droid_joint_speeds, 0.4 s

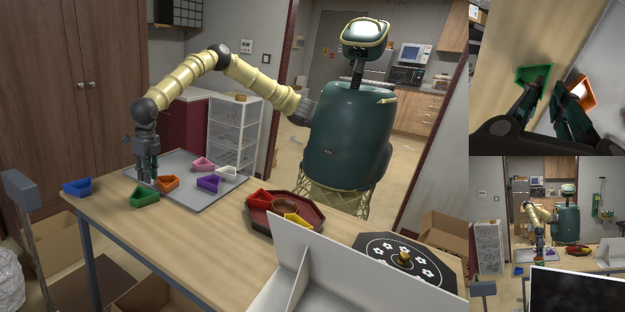R joints 126 33 31 74 -47 -68 -88, 894 -384 93, 0 0 -100, -97 -25 0, 22. Torso joints 530. Camera 1378 352 565, -73 -55 -40, -63 77 9

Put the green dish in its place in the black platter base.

[-0.03, 0.00, -0.01, 0.01, 0.00, 0.05, 0.00, 0.80, 0.000]
